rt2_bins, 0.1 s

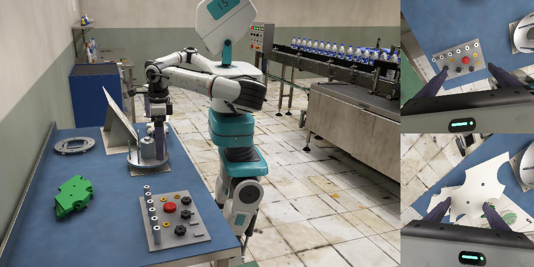R 412 -302 159, 0 -1 -100, 56 83 -1, 97. L 360 387 255, 0 0 -100, 0 -100 0, 128. Base. Camera 324 1375 699, -9 -92 -37, -100 10 1

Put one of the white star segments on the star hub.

0 131 151 133 128 128 132 81 128 128 128 128 128 128 0 128 128 128
